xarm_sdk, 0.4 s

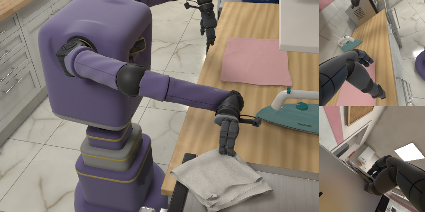R 622 -559 1148, -2 -89 -46, -3 -46 89, 20, tips 17 22 106, 26 58 107, 7 58 107. L 443 242 1046, -5 9 -99, -53 84 11, 75, tips 17 5 106, 26 -86 107, 7 -86 107. Camera 656 -1144 1730, -25 76 -61, 96 27 -6
right.set_servo_cartesian([622.4, -558.8, 1148.0, 117.4, -0.8, -1.9])
right.set_gripper_position(205)
right.move_thumb(17.1, 22.2, 106.0)
right.move_index(26.3, 57.7, 107.0)
right.move_middle(7.2, 57.7, 107.0)
left.set_servo_cartesian([443.4, 242.1, 1046.5, 173.9, 0.5, -147.6])
left.set_gripper_position(773)
left.move_thumb(16.5, 5.1, 105.7)
left.move_index(26.3, -85.5, 106.8)
left.move_middle(7.2, -85.5, 106.8)

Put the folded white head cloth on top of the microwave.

right.set_servo_cartesian([623.3, -556.6, 1144.2, 117.5, -0.8, -1.9])
right.set_gripper_position(84)
right.move_thumb(17.1, 30.3, 105.0)
right.move_index(26.3, 50.1, 105.5)
right.move_middle(7.2, 51.6, 106.0)
left.set_servo_cartesian([443.5, 242.2, 1046.4, 173.9, 0.5, -147.6])
left.set_gripper_position(777)
left.move_thumb(16.5, 5.5, 105.6)
left.move_index(26.3, -85.5, 107.1)
left.move_middle(7.2, -85.5, 106.7)
